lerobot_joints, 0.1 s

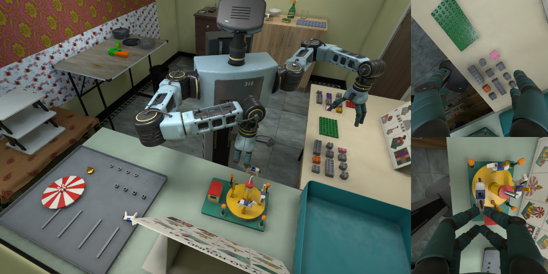R joints 93 27 -81 118 93 -99 119, 359 -36 973, 6 -2 -100, 88 -47 6, 3, tips 19 -6 131, 19 13 131, -19 6 130, -19 -5 131. L joints 84 142 -74 131 -78 96 13, 169 506 977, 0 -1 -100, 92 39 0, 112, tips 19 66 131, 19 -66 131, -19 -66 131, -19 66 131. Torso joints 643. Base. Camera 838 -254 1575, -72 12 -69, 16 99 1
{"right_j1.pos": 92.7, "right_j2.pos": 26.8, "right_j3.pos": -81.0, "right_j4.pos": 118.3, "right_j5.pos": 93.3, "right_j6.pos": -98.9, "right_j7.pos": 119.5, "right_grip.pos": 3, "right_thumb_x.pos": 18.7, "right_thumb_y.pos": -6.1, "right_thumb_z.pos": 130.7, "right_index_x.pos": 18.6, "right_index_y.pos": 13.3, "right_index_z.pos": 131.0, "right_middle_x.pos": -18.6, "right_middle_y.pos": 6.3, "right_middle_z.pos": 130.2, "right_ring_x.pos": -18.6, "right_ring_y.pos": -4.7, "right_ring_z.pos": 130.5, "left_j1.pos": 84.3, "left_j2.pos": 141.5, "left_j3.pos": -74.2, "left_j4.pos": 130.6, "left_j5.pos": -78.1, "left_j6.pos": 96.1, "left_j7.pos": 13.5, "left_grip.pos": 100, "left_thumb_x.pos": 18.6, "left_thumb_y.pos": 66.0, "left_thumb_z.pos": 131.1, "left_index_x.pos": 18.6, "left_index_y.pos": -66.1, "left_index_z.pos": 131.0, "left_middle_x.pos": -18.6, "left_middle_y.pos": -66.1, "left_middle_z.pos": 131.0, "left_ring_x.pos": -18.6, "left_ring_y.pos": 66.1, "left_ring_z.pos": 131.0, "t1.pos": 643.3, "forward.pos": 0.0, "left.pos": 0.0, "turn_left.pos": 0.0}

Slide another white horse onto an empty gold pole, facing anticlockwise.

{"right_j1.pos": 92.5, "right_j2.pos": 27.2, "right_j3.pos": -81.4, "right_j4.pos": 118.8, "right_j5.pos": 92.5, "right_j6.pos": -98.7, "right_j7.pos": 119.6, "right_grip.pos": 0, "right_thumb_x.pos": 18.7, "right_thumb_y.pos": 4.7, "right_thumb_z.pos": 125.9, "right_index_x.pos": 18.6, "right_index_y.pos": -4.5, "right_index_z.pos": 123.1, "right_middle_x.pos": -18.6, "right_middle_y.pos": -7.7, "right_middle_z.pos": 123.7, "right_ring_x.pos": -18.6, "right_ring_y.pos": 9.9, "right_ring_z.pos": 122.8, "left_j1.pos": 84.3, "left_j2.pos": 141.5, "left_j3.pos": -74.2, "left_j4.pos": 130.6, "left_j5.pos": -78.2, "left_j6.pos": 96.1, "left_j7.pos": 13.5, "left_grip.pos": 100, "left_thumb_x.pos": 18.6, "left_thumb_y.pos": 66.1, "left_thumb_z.pos": 131.0, "left_index_x.pos": 18.6, "left_index_y.pos": -66.1, "left_index_z.pos": 131.0, "left_middle_x.pos": -18.6, "left_middle_y.pos": -66.1, "left_middle_z.pos": 131.0, "left_ring_x.pos": -18.6, "left_ring_y.pos": 66.1, "left_ring_z.pos": 131.0, "t1.pos": 643.3, "forward.pos": -0.1, "left.pos": -0.2, "turn_left.pos": 0.0}
